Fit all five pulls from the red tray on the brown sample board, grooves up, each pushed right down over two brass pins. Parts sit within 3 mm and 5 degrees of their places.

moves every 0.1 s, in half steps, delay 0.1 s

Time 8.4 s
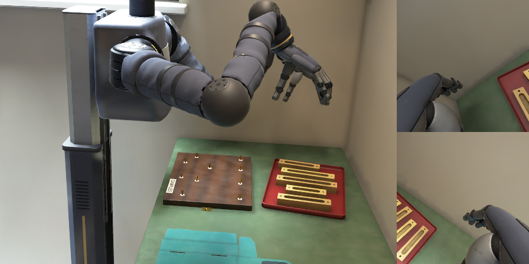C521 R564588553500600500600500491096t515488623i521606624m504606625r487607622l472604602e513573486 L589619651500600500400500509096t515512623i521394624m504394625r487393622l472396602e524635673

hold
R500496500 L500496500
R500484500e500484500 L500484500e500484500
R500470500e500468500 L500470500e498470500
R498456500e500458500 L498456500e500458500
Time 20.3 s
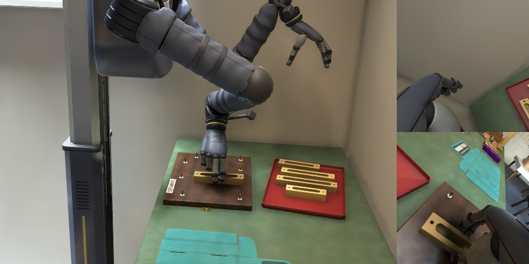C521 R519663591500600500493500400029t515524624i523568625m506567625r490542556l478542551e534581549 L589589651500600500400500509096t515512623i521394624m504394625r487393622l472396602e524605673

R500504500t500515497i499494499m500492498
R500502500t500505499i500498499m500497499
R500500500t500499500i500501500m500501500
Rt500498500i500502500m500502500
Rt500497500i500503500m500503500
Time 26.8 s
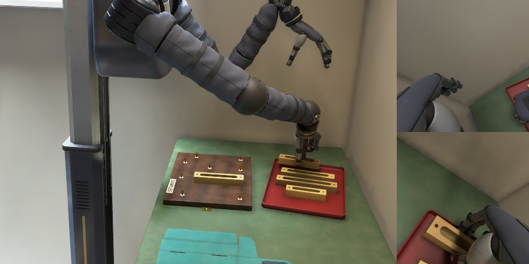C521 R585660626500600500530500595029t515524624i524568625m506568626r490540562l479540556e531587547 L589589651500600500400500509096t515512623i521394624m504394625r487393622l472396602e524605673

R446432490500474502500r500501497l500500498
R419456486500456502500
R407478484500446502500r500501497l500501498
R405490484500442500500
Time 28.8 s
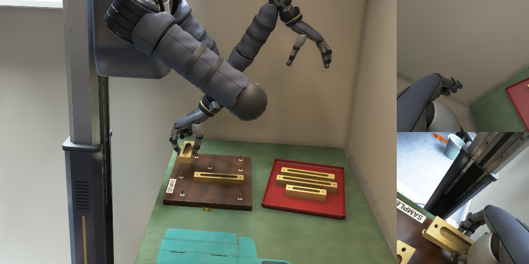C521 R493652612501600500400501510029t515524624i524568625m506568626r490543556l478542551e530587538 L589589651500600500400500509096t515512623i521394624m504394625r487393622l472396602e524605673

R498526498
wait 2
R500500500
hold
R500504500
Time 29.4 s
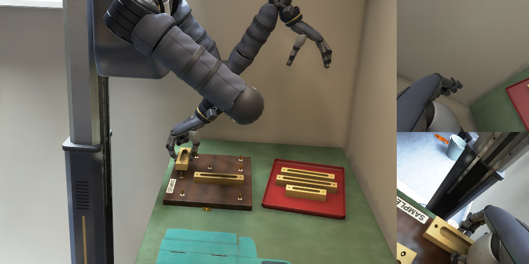C521 R492656612501600500400501509029t515524624i524568625m506568626r490543556l478542551e528590538 L589589651500600500400500509096t515512623i521394624m504394625r487393622l472396602e524605673

R500508502500500502500
R500510502
R500508500
R500510500
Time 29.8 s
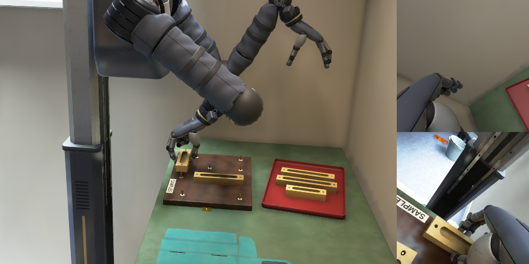C521 R492658612500600500400500509029t515524624i524568625m506568626r490543556l478542551e527591538 L589589651500600500400500509096t515512623i521394624m504394625r487393622l472396602e524605673

R500510500t502520494
R500510500
R500510500
hold
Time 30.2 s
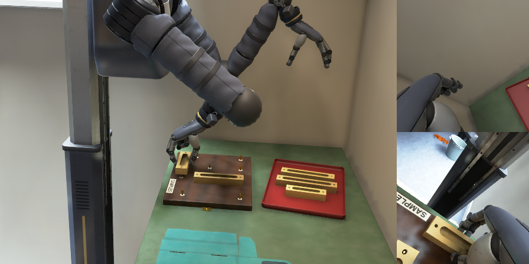C521 R493660612500600500400500510029t515524624i524568625m506568626r490543556l478542551e527592539 L589589651500600500400500509096t515512623i521394624m504394625r487393622l472396602e524605673

R500502500
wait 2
R500506500
R500512500
R498512500
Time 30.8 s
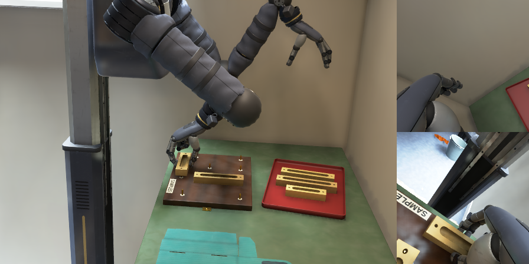C521 R493661612500600500400500509029t516524624i524568626m506568626r490543556l478542551e526592539 L589589651500600500400500509096t515512623i521394624m504394625r487393622l472396602e524605673

R500510500
R500508500
Rt501515497i499493498m500492497
R500502500t500505499i500498499m500497499
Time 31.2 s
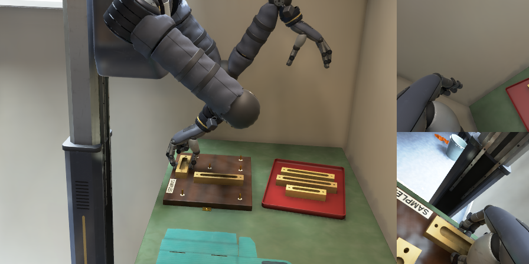C521 R492663612499600500400499509029t516524624i524568625m506568625r490543556l478542551e526593539 L589589651500600500400500509096t515512623i521394624m504394625r487393622l472396602e524605673

R500500500t500499500i500501500m500501500
Rt500498500i500503500m500503500
Rt500497500i500504500m500504500
Rt500497500i500504500m500504500
Rt500497500i500504500m500504500r500498504l500498504
R500494500t500499500l500499503
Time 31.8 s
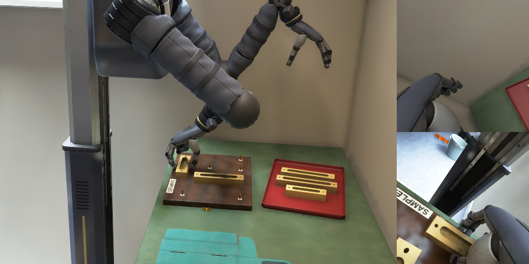C521 R492663612500600500400500509035t515521624i524571625m506571625r490543556l478542551e526593539 L589589651500600500400500509096t515512623i521394624m504394625r487393622l472396602e524605673

R502470500r500498507l501498506
R508444500500502500500r500500504l501499503
R534432499500512500500r500500504l500500502
R564436497500526500500l500500502
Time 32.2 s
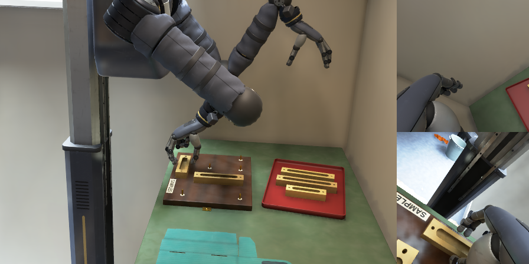C521 R493657612500600500400500510040t515519624i524574625m506574625r490541562l479539556e527591538 L589589651500600500400500509096t515512623i521394624m504394625r487393622l472396602e524605673

R588458498500542500500r499500502e512464455
R598480498500552500500
R602494498500556500500r500499501l500500502
R602500498500558500500r500499501
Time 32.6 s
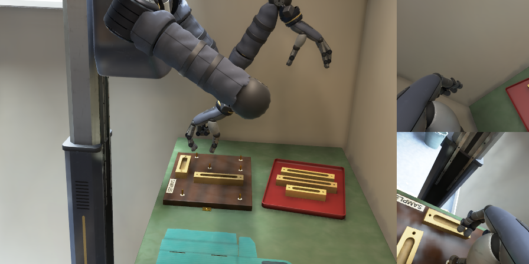C521 R507648612500600500405500532040t515519624i524574625m506574625r490541564l478539558e530584530 L589589651500600500400500509096t515512623i521394624m504394625r487393622l472396602e524605673

R602500498500558500500
R602500498500558500500r500500501l501500501
R602500498500558498500
R602500498500558498500
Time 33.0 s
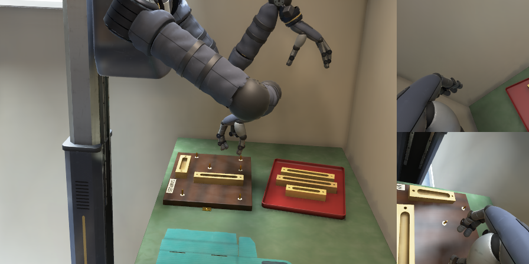C521 R532647611499600500431499572040t515519624i524574625m506574625r490540566l478539559e528582523 L589589651500600500400500509096t515512623i521394624m504394625r487393622l472396602e524605673

R602500498500558498500
R602500498500558498500
R602500500500558498500
R602500500500558498500
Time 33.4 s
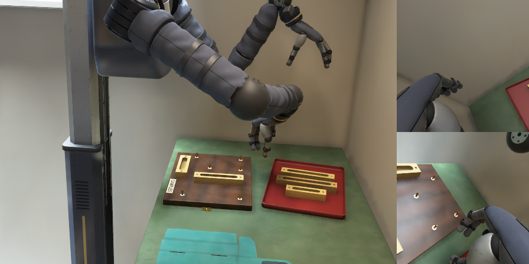C521 R554647610500600500467500594040t515519624i524574625m506574625r490540566l479539560e528581521 L589589651500600500400500509096t515512623i521394624m504394625r487393622l472396602e524605673

R602502500500558500500
R600504498500556498500
R596516500500548498500
R588528500500538498500
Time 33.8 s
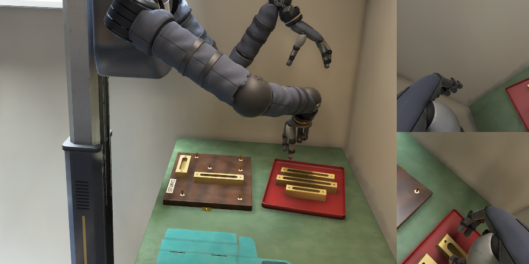C521 R575648610499600500509500600040t515519624i524574625m506574625r490540566l479539560e530580524 L589589651500600500400500509096t515512623i521394624m504394625r487393622l472396602e524605673

R558542499500522498500
R524548501
R504534502
hold
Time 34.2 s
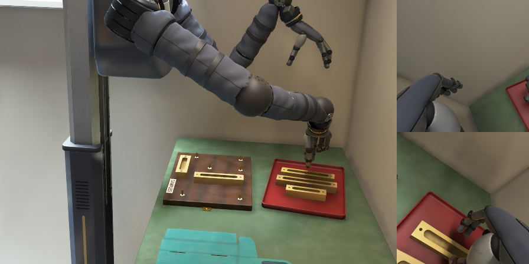C521 R588654609499600500527500596040t515519624i524574625m506574625r490540566l479539560e531583533 L589589651500600500400500509096t515512623i521394624m504394625r487393622l472396602e524605673

hold
R498500500500500500500
R500502500
R500512502
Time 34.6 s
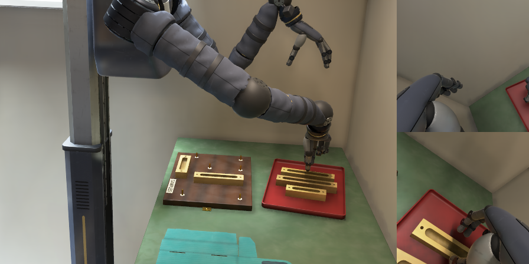C521 R589657609500600500527500596040t515519624i524574625m506574625r490540566l479539560e531584533 L589589651500600500400500509096t515512623i521394624m504394625r487393622l472396602e524605673

R500524504
R500532502
R500534500t500504500i500496500m500496500
R500530500t500505500i500495500m500495500
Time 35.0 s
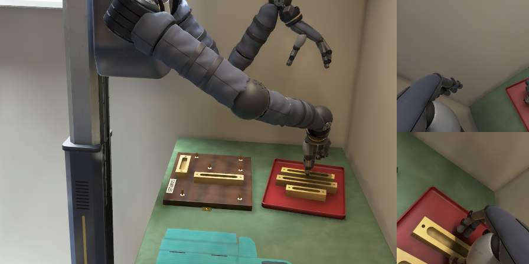C521 R589661610500600500527500596040t515519624i524574625m506574625r490540566l479539560e530586536 L589589651500600500400500509096t515512623i521394624m504394625r487393622l472396602e524605673

R500522500m500495500
R498512500t499504500i500495500m500495500
Rt499499500i500498500m500499500
Rt500506499i499497500m500497499r500500499l500500499
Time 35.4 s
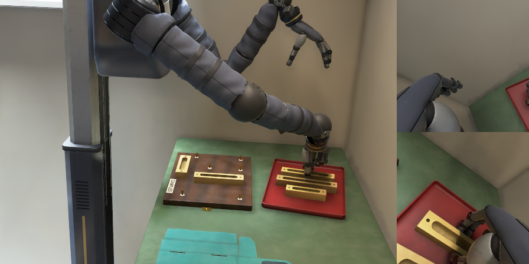C521 R589666610500600500527500596032t515523624i524570625m506570626r490540566l479539560e529589539 L589589651500600500400500509096t515512623i521394624m504394625r487393622l472396602e524605673

R500502498t502515496i499495498m500494497r500500497l500500497
Rt502521495i499492498m499491497
R500500500i499492498r500500497
R500498500t502519495i499490498m499490497r500500497l501501498
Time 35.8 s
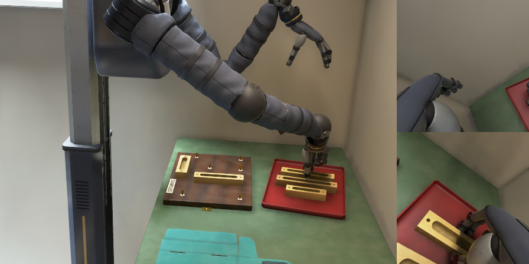C521 R589666610500600500527500596029t515525624i524569625m506569625r490540563l479539557e529589538 L589589651500600500400500509096t515512623i521394624m504394625r487393622l472396602e524605673

R500494500l501501498
R500478500r500500497l501501498
R500460500r500500497l500500498
R492438502
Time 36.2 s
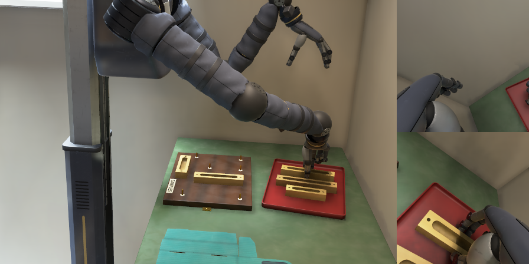C521 R589663610500600500527500596029t516525624i524569625m506569625r490540560l479540555e529588537 L589589651500600500400500509096t515512623i521394624m504394625r487393622l472396602e524605673

R478424509t501519495r500501497l500500498
R447432520
R415450532l500501498
R396472539500496500500
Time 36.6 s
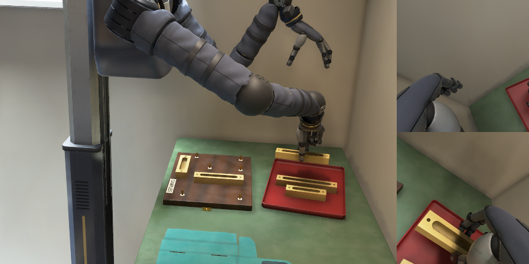C521 R581650613500600500527500596029t515525624i524569625m506568625r490541557l479541553e531581529 L589589651500600500400500509096t515512623i521394624m504394625r487393622l472396602e524605673

R390488543500492502500r500501499e495498484
R386500545500488502500e486524497
R388500543500488502500e458570506
R388500543500488502500r499501499l500501499e433602515
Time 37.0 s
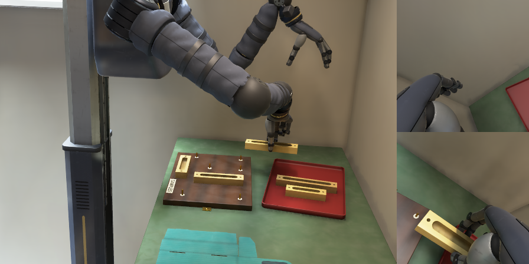C521 R558647622500600500521500598029t515525624i524569625m506568625r490542557l478541552e529582524 L589589651500600500400500509096t515512623i521394624m504394625r487393622l472396602e524605673

R390500541500490500500e425602525
R390502541500490500500e425590533
R392504541500488500500e428576537
R405516536500490500500e435558535
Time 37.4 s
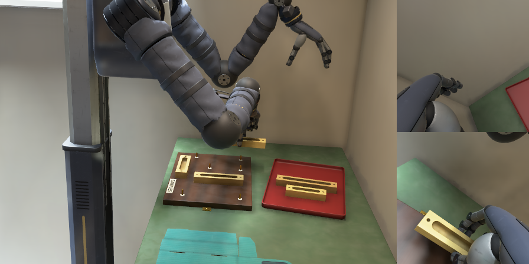C521 R537647630500600500514500599029t515525624i524569625m506568625r490543556l478542551e514602529 L589589651500600500400500509096t515512623i521394624m504394625r487393622l472396602e524605673

R425528529500494500500e445546528
R457538518e451536520
R484538507e459528514
R498526500e474514507
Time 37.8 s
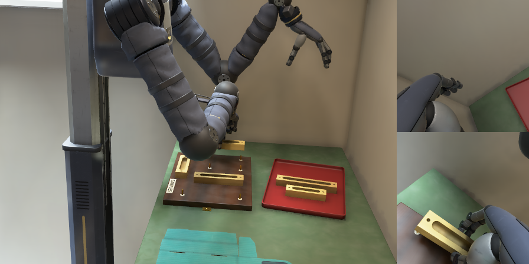C521 R521654636500600500510500600029t515525624i524569625m506568625r490543556l478542551e502613535 L589589651500600500400500509096t515512623i521394624m504394625r487393622l472396602e524605673

hold
hold
hold
R500504498500498502500
R500508496
